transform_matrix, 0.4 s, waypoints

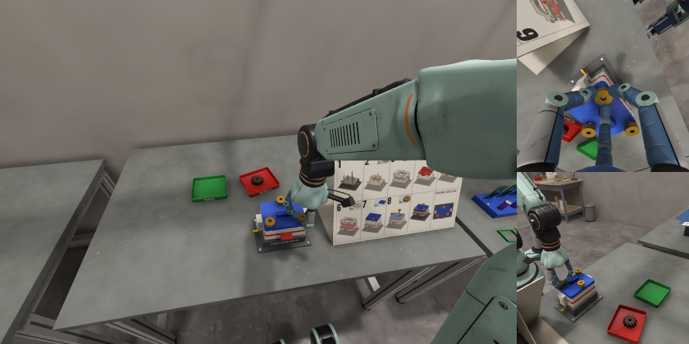R 337 -16 127, -1 0 -100, -29 96 0, 21, tips 0 -19 146, 18 7 146, -13 12 146. Base. Camera 57 188 619, 69 -19 -70, -27 -96 0
matrix: -0.955 -0.295 -0.013 0.337 -0.295 0.956 0.000 -0.016 0.012 0.003 -1.000 0.127; gripper: 0.021; thumb: 0.000 -0.019 0.146; index: 0.018 0.007 0.146; middle: -0.013 0.012 0.146
base: 0.000 0.000 0.000

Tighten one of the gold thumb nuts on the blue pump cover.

matrix: -0.840 0.543 -0.008 0.337 0.543 0.840 0.002 -0.017 0.008 -0.003 -1.000 0.127; gripper: 0.006; thumb: 0.000 0.000 0.137; index: -0.007 -0.001 0.133; middle: 0.002 -0.006 0.133
